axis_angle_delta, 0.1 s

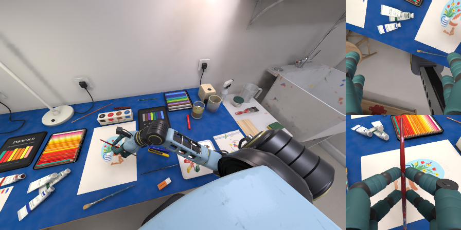R 435 24 145, 48 67 -56, 81 -59 0, 3, tips 19 -10 131, 19 9 131, -19 10 131, -19 -9 131. L 465 329 404, 0 0 -100, 0 -100 0, 112, tips 19 66 131, 19 -66 131, -19 -66 131, -19 66 131. Base. Head -34 49. Camera 118 -43 613, 54 -37 -75, -56 -83 0

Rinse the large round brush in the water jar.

right position: -2.5 -5.1 0.5; rotation: 0.46 -0.30 0.83 1.6; gripper: 0.0; thumb: 0.0 0.2 -0.1; index: 0.0 -0.5 -0.2; middle: 0.0 -0.5 -0.2; ring: 0.0 0.4 -0.2
left position: 0.0 0.0 0.0; rotation: 0.79 -0.62 0.02 0.1
base: 0.0 0.0 0.0
